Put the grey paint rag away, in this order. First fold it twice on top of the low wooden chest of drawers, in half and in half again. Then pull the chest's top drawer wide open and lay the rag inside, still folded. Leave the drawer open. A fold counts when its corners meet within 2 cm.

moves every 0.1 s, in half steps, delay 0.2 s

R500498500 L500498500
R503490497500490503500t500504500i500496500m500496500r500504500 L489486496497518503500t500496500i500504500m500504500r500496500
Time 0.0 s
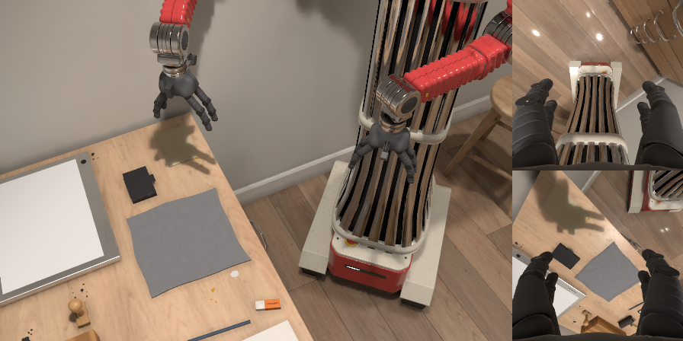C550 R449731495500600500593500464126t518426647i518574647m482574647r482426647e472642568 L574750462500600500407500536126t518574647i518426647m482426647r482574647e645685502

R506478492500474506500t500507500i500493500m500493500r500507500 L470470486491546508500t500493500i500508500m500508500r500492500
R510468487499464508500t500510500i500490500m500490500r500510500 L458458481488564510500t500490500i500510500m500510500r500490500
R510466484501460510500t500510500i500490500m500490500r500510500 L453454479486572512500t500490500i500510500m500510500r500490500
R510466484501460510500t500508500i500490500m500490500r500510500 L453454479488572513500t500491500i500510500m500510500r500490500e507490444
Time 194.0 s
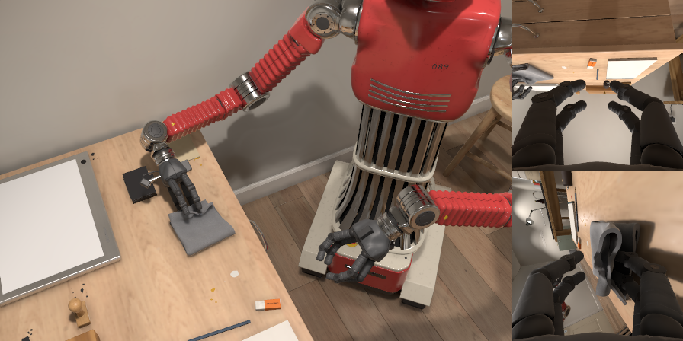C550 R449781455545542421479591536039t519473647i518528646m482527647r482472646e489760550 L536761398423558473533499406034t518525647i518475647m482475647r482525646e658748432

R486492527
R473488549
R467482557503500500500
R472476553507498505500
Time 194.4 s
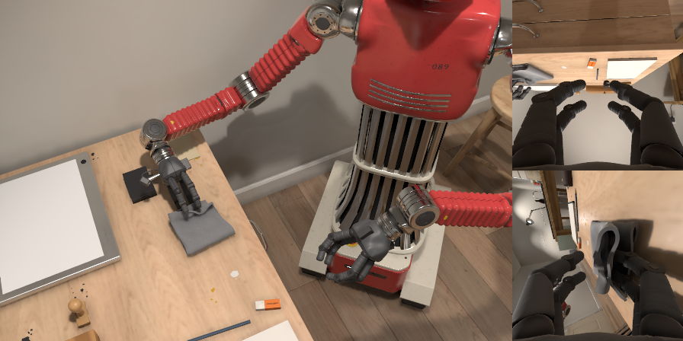C550 R448780458545542421479591536038t519473647i518527646m482527647r482473646e488759552 L536761398423558473533499406034t518525647i518475647m482475647r482525646e658748432

R483460533516498510500e481476524
R498448513527500516500
R506454498532500520500
R512470495534500518500
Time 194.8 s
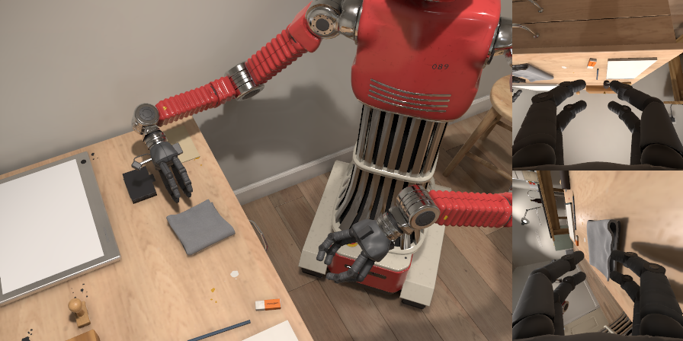C550 R442776468544548424476588541038t519473646i518527646m482527647r482473646e485755557 L536761398423558473533499405034t518525647i518475647m482475647r482525646e658748432

R513482494533500517500
R513484494532500520500
R515484493532500520500
R515488493533500517500
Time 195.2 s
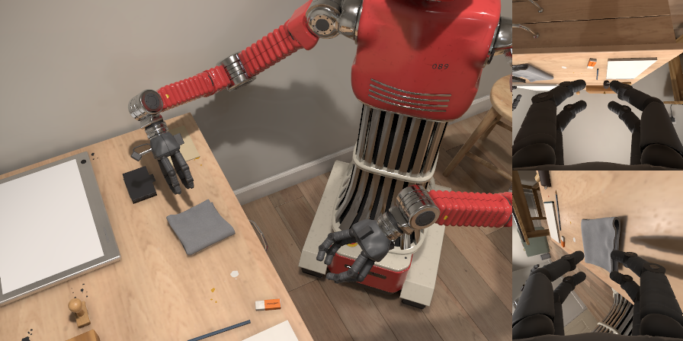C550 R444769467534572440464569563038t519473646i518527646m482527647r482473646e477746561 L536761398423558473533499406034t518525647i518475647m482475647r482525646e658748432

R516488491533500517500e473468481
R516488491532500520500e474470475
R518488493531500518500
R516490494530500517500
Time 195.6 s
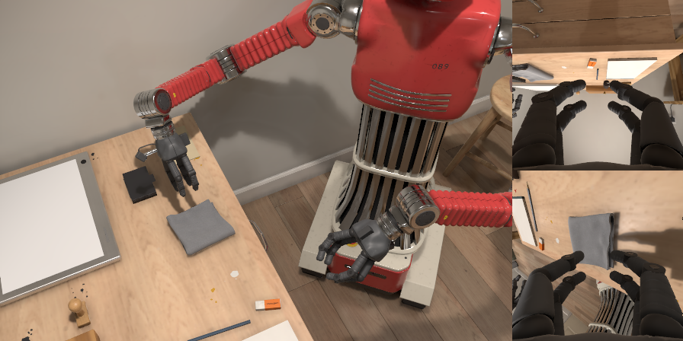C550 R447768466525587457457550575038t519473646i518527646m482527647r482473646e472740559 L536761398423558473533499406034t518525647i518475647m482475647r482525646e658748432

R510490497520500512500
R503494500
hold
hold
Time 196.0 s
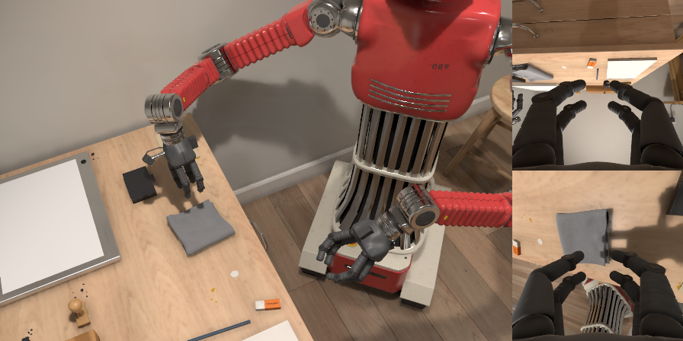C550 R449767465514596475452528583038t519473646i518527646m482527647r482473646e467734553 L536761398423558473533499406034t518525647i518475647m482475647r482525646e658748432

L494506518487510498500
L486518536476520494500
L484522546471526493500
L484522546471526493500
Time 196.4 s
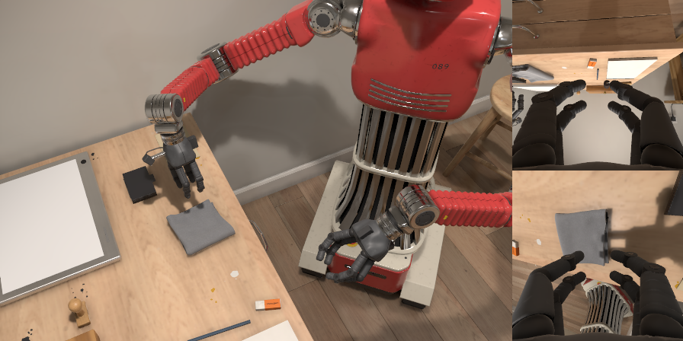C550 R449767465514596476452528583038t519473646i518527646m482527647r482473646e467734553 L535762399423557473530496405034t518525647i518475647m482475647r482525646e658748432

L484522546469526492500
L482522544471524491500
L484520543472524492500
L482522544471526493500
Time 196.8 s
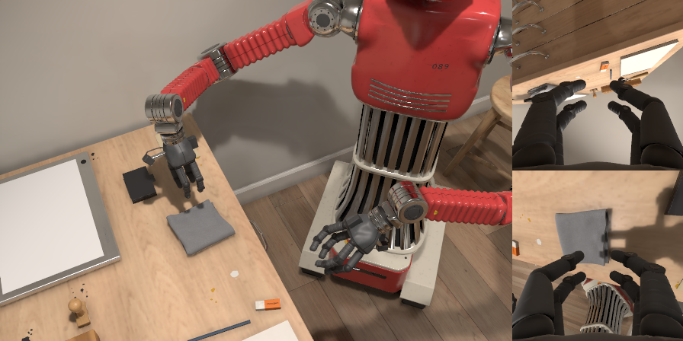C550 R449767465514596476452528583038t519473646i518527646m482527647r482473646e467734553 L531767408421556475511474404034t518525647i518475647m482475647r482525646e658748433

L482522544471526493500e490504503
L482522544471524491500
L484522546471524491500
L484520543471526493500
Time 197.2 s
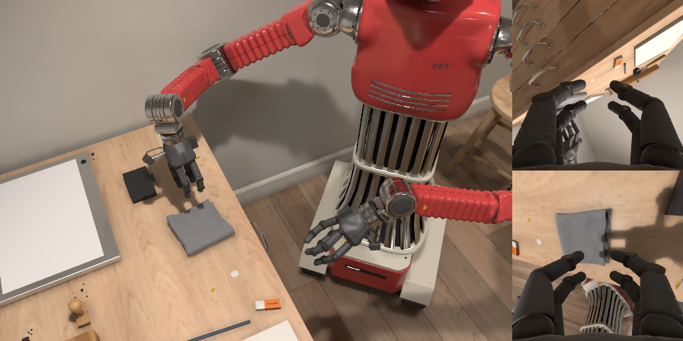C550 R449767465514596476452528583038t519473646i518527646m482527647r482473646e467734553 L528772417420556478493454411034t518525647i518475647m482475647r482525646e656748433

L485522544471526493500
L484522546471526491500
L482522544472524492500
L482522544471524493500
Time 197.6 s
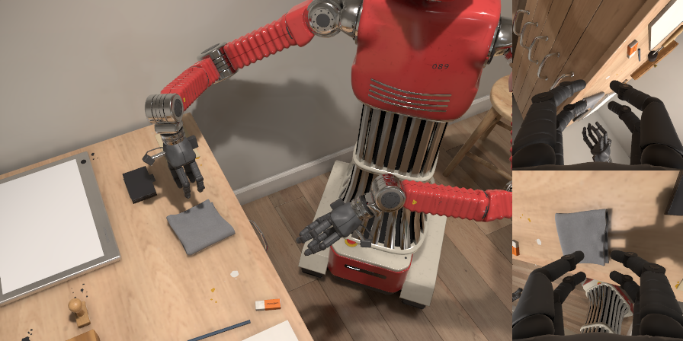C550 R449767465514596476452528583038t519473647i518527646m482527647r482473646e467734553 L524778426419556481474438426034t518525647i518475647m482475647r482525646e653748432

L482524544469526492500
L482522544471526491500
L484522543471524491500
L484526543472524492500
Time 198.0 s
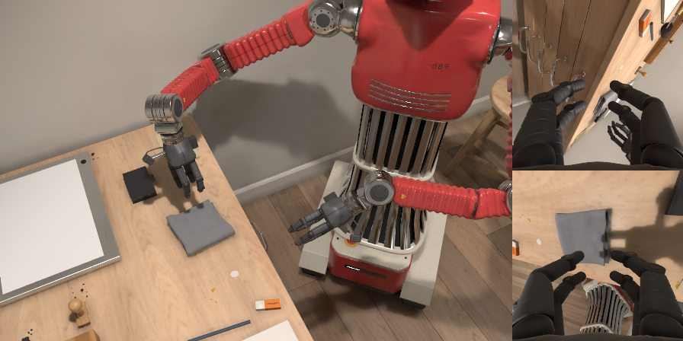C550 R449767465514596476452528583038t519473646i518527646m482527647r482473646e467734553 L520784437420557483457425450034t518525647i518475647m482475647r482525646e647747432

L481530540476520494500
L478542539480516496500
L476554539489510496500
L472562535
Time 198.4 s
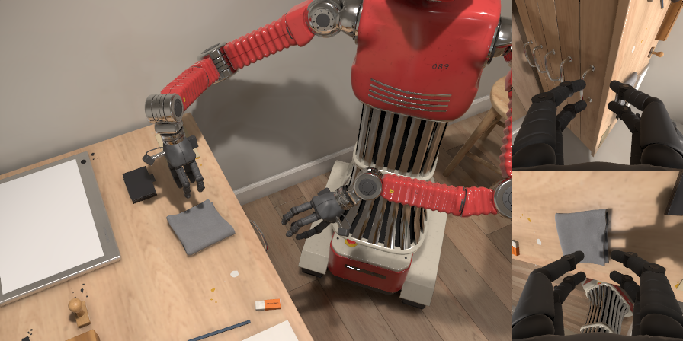C550 R449767465514596476452528583038t519473646i518527646m482527647r482473646e467734553 L516790445420558485447420472034t518525647i518475647m482475647r482525646e641747433

L467558523
L461552512
L459540501
L456532495
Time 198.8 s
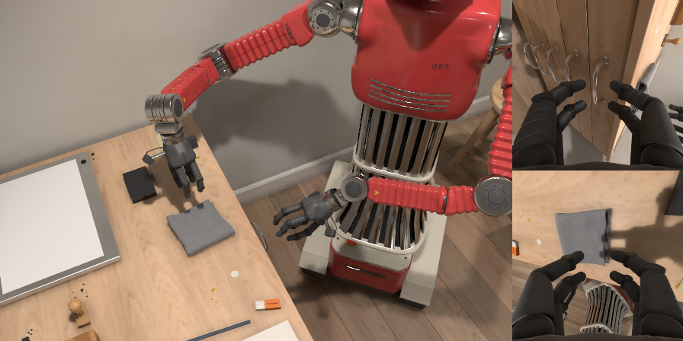C550 R449767465514596476452528583038t519473646i518527646m482527647r482473646e467734553 L509803451420559486445420476034t518525647i518475647m482475647r482525646e633752441

L461526494
L466522495
L471522496
L473518496
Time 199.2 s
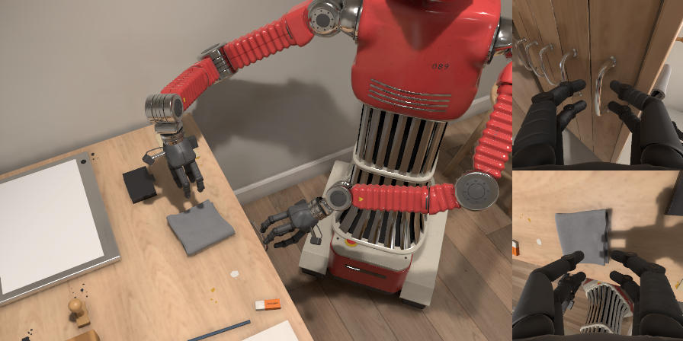C550 R449767465514596476452528583038t519473646i518527646m482527647r482473646e467734553 L500810450420559486445420476034t518525647i518475647m482475647r482525646e624752445

L483508499
hold
L500496500
hold
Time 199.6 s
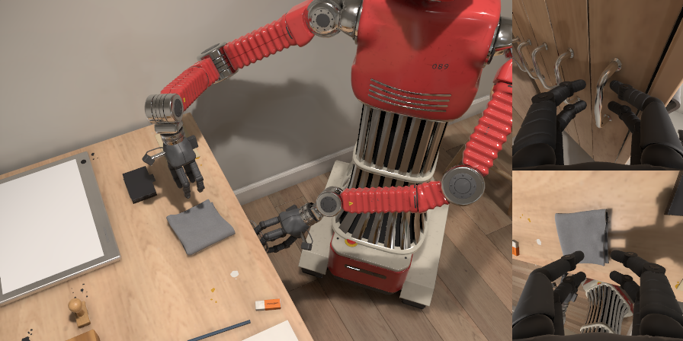C550 R449767465514596476452528583038t519473646i518527646m482527647r482473646e467734553 L496814449420559486445420476034t518525647i518475647m482475647r482525646e619752448

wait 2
Lt500496500i500504500m500504500r500497500
Lt500495500i500505500m500505500r500495500
Lt500495500i500505500m500505500
Lt500495500i500505500m500505500r500495500
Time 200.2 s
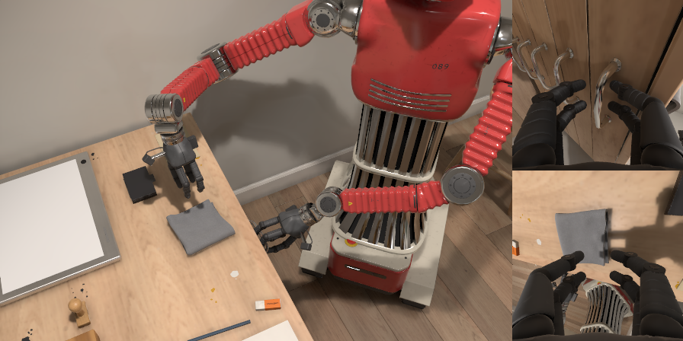C550 R449767465514596476452528583038t519473646i518527646m482527647r482473646e467734553 L496814449420559486445420476032t518524647i518475647m482475647r482524646e620752448

Lt500495500i500505500m500505500r500496500
Lt500495500i500505500m500505500r500496500
Lt500495500i500505500m500505500r500495500
Lt500495500i500505500m500505500
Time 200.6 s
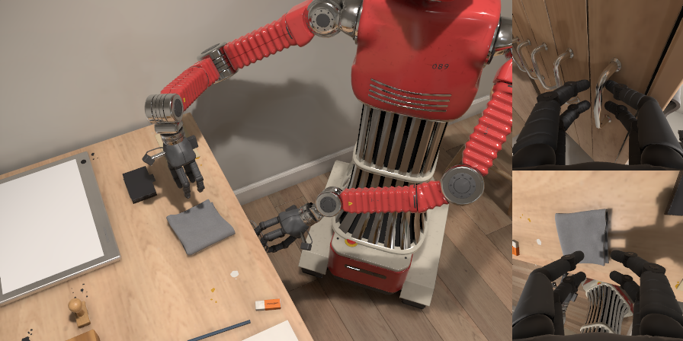C550 R449767465514596476452528583038t519473646i518527646m482527647r482473646e467734553 L496814449420559486445420476019t518517647i518482647m482482647r482519646e620752448

Lt500495500i500505500m500505500r500495500
Lt500495500i500505500m500506500r500495500
Lt500495500i500505500m500506500r500495500
Lt500500499i500506500m500506500r500495500
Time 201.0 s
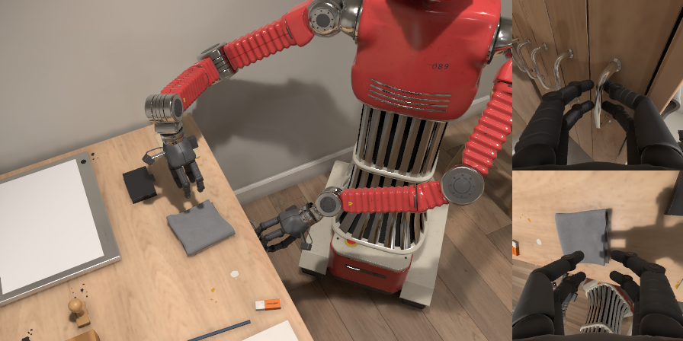C550 R449767465514596476452528583038t519473646i518527646m482527647r482473646e467734553 L496814449420559486445420476006t518510647i518488647m482488647r482513646e620752448

Lt500501500i500506500m500505500r500495500
Lm500501499r500495500
Lt500494498i500507497m500508496r500493497
Lt500483491i500521487m500524486r500478487
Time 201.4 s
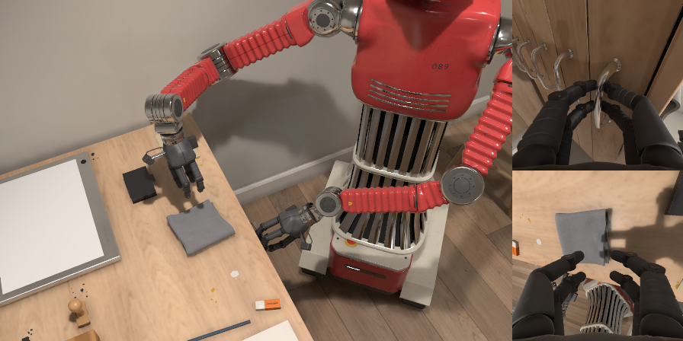C550 R449767465514596476452528583038t519473646i518527646m482527647r482473646e467734553 L496814449421559486445420476000t518510647i518494647m482493647r482509647e619752448

Lt500474484i500533475m500536475r500466476
Lt500472483i500535473m500537472r500465474
L508494503i500534474m500534475r500468477
L515494508m500535473r500467475
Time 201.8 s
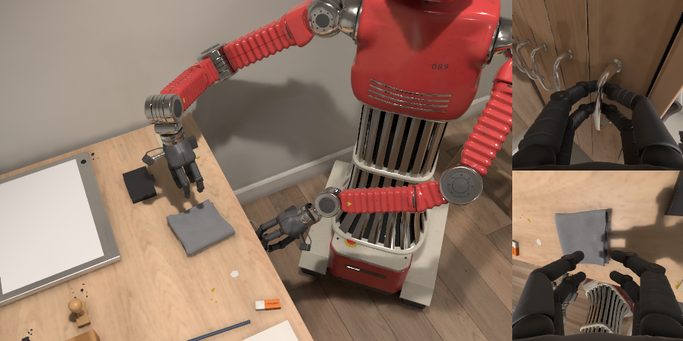C550 R449767465514596476452528583038t519473646i518527646m482527647r482473646e467734553 L495814449421559485445420476000t518507646i518498645m482497645r482504645e619752448

L527494514e533518498
L542492519e547522497
L563492528e563524491
L580492535
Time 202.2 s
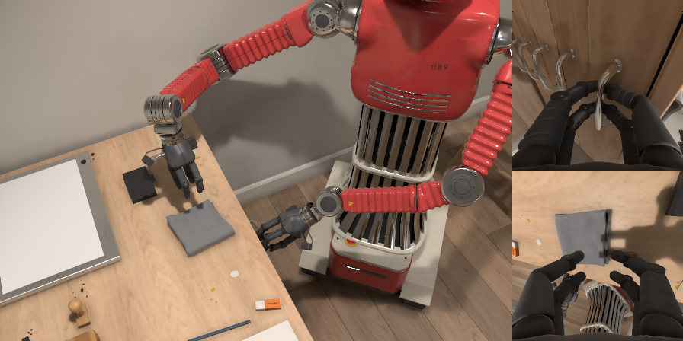C550 R449767465514596476452528583038t519473647i518527646m482527647r482473646e467734553 L497814450421559485445420476000t518507646i518498645m482499645r482503645e620753449

L589494540504502499500
L593494541508504494500m500536473
L597494543509504489500
L601494545511504488500r500466475
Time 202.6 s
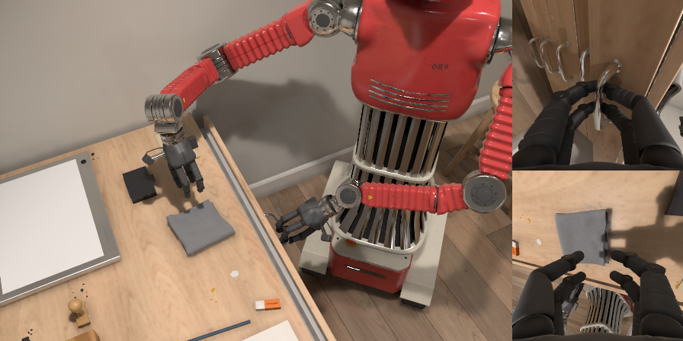C550 R449767465514596476452528583038t519473646i518527646m482527647r482473646e467734553 L512814456422560486444421476000t518507646i518498645m482497646r482504645e634758447

L603494546511504488500m500537472
L603496546511506485500
L604496548511504485500
L603494546510504487500
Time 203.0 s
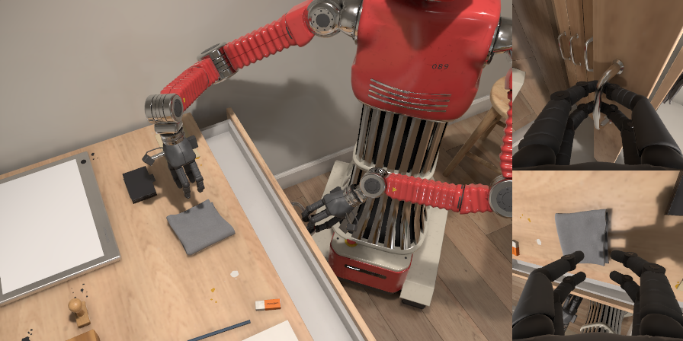C550 R449767465514596476452528583038t519473646i518527646m482527647r482473646e467734553 L535814467428569493435429472000t518507646i518497645m482496647r482505645e652758442

L601494545510502487500
L601494545510502487500
L603494546510502487500e570494506
L603494546508502485500e569492507
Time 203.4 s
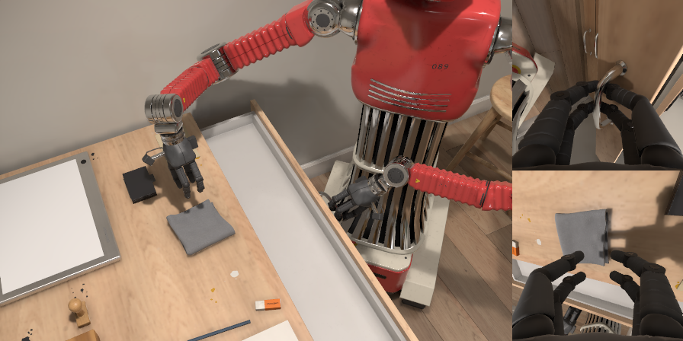C550 R449767465514596476452528583038t519473646i518527646m482527647r482473646e467734553 L555814476435576498428438468000t518507646i518497645m482496647r482505645e666756441

L603494546508502488500m500538471e572490510
L601494545508504494500e580486513
L592494543507504496500t500476486i500532478m500535475r500468478e581484518
R501496502 L574494534t500473483i500534474m500538471r500465474e567484517
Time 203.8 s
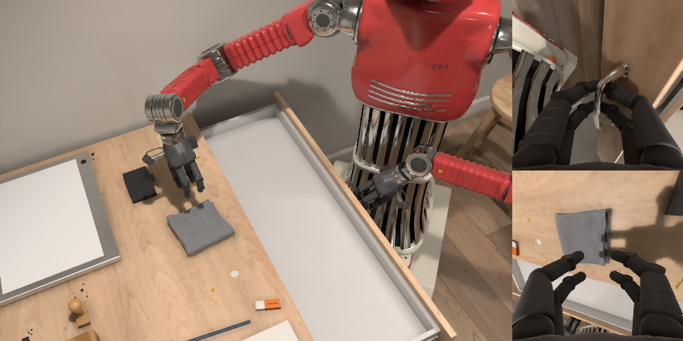C550 R449767465514596476452528583038t519473646i518527646m482527647r482473646e467734553 L573815484441581502424445466000t518507646i518497645m482496647r482505645e677755443

L552494524
L534494515
L522494510
hold
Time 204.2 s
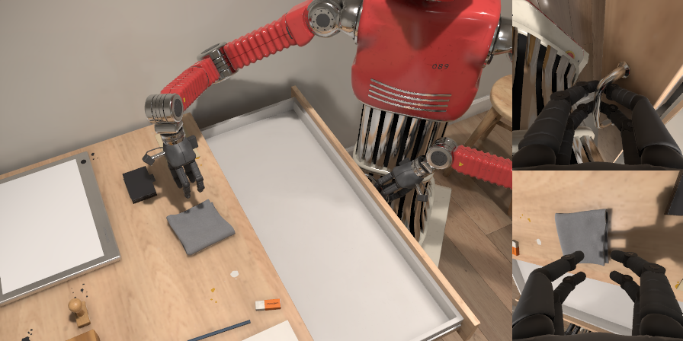C550 R449767465514596476452528583038t519473646i518527646m482527647r482473646e467734553 L587815490442581505423446466000t518507646i518497645m482495647r482505645e690753446

hold
hold
R504538483511498507500t500498500i500502500m500502500r500498500 Lt500474484i500534475m500537472r500466476
R508576469522498513500t500496500i500504500m500504500r500496500 Lt500484490i500522485m500525482r500478485
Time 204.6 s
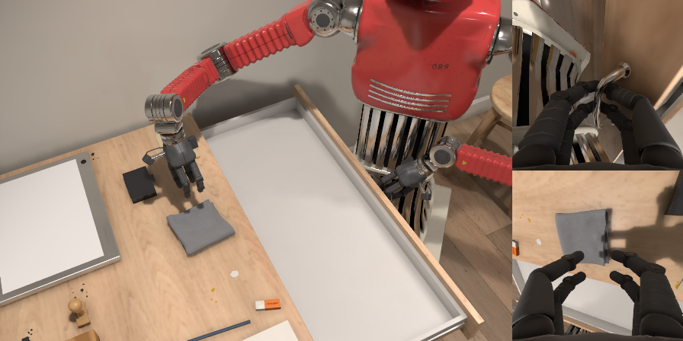C550 R449767465514596476452528583038t519473646i518527646m482527647r482473646e467734553 L588815491442581505423447466000t518507646i518497645m482495647r482505645e693752447

R508586472518498511500 L501494502t500505498i500496497m500499495r500502497
R502568490e515526484 Lt500519501i500477501m500480500r500521501
R500548500 Lt500520502i500475503m500478501r500523503
R500530500 L504492502i500480503m500478501r500521502
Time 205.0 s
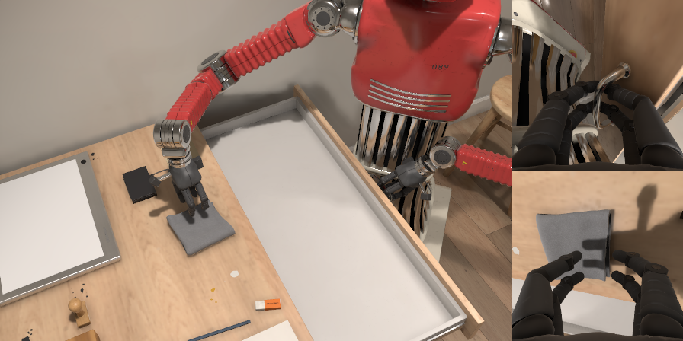C550 R450783461508599486450516585045t519469647i518531646m482530647r482469646e469738546 L588815491442581505423447466004t518513645i518492643m482490645r482509644e693752447

R500522500 L512484498m500490500r500509501
R501520502 L521468497t500503500m500497500
R501510502 L527462495m500501500
R501504502 L529460488
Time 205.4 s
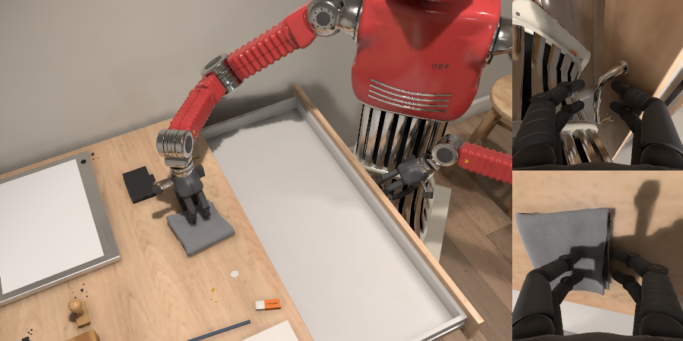C550 R450788460508599486450516585046t519469647i518531646m482531647r482469646e470740546 L590812491442581505423447466038t518527647i518473647m482471646r482528647e694751447

Rr500500501 L530460458
L533458427
L533456406
Rm500501500 L533456401
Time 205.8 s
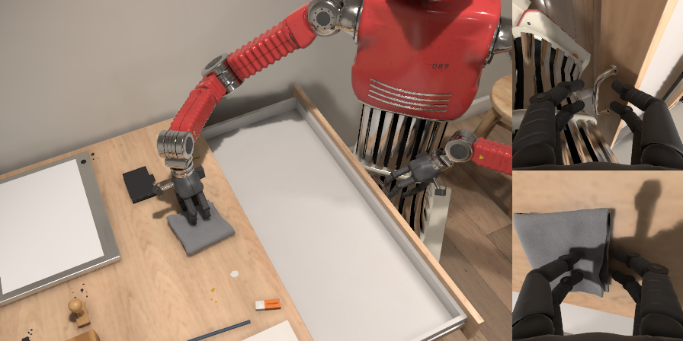C550 R450789460508599485450517585046t519469646i518531646m482531646r482469646e471741546 L597803482442581505423447466039t518528646i518472646m482472646r482528647e703740443

L532458402
L533460401
L535460396
L533460406
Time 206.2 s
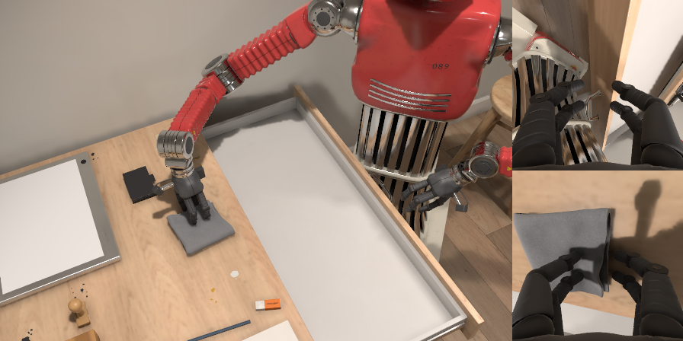C550 R450789460508599485450517585046t519469646i518531646m482531646r482469647e471741546 L604795464442581505423447466040t518528646i518472646m482472646r482528647e711725439

L520472441
L506490482
L500498497
Rr500499500
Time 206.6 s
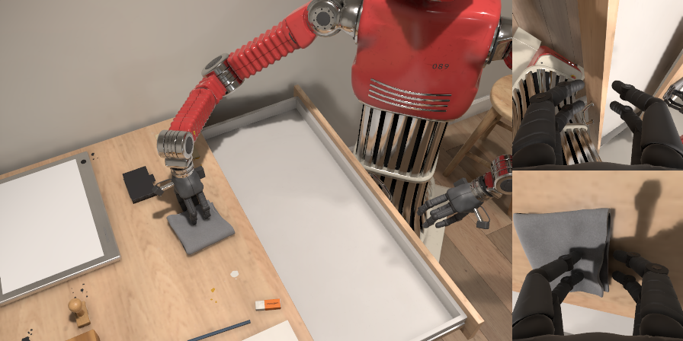C550 R450789460508599485450517585046t518469646i518531646m482531646r482469647e471741546 L609789449442581505423447466040t518528646i518472646m482472646r482528647e719709439

hold
Rt500501500i500499500m500499500r500501500
R502502499t500505500i500495500m500495500r500505500
R505502496
R506502495t500505500i500495500m500495500
R506502495t500505500i500496500m500495500r500504500
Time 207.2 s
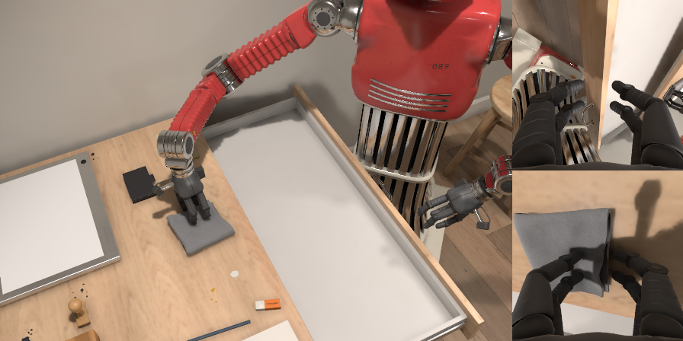C550 R450789460508599485450517585041t518471646i518528646m482529646r482471646e471741546 L609789448442581505423447466040t518528646i518472646m482472646r482528647e719709439

R505502493t500505500i500496500m500496500r500504500
R505502493t500504500i500496500m500496500r500504500
R505502493t500504500i500496500m500496500r500503501
R506504495t500504500i500496500m500496500r500503501
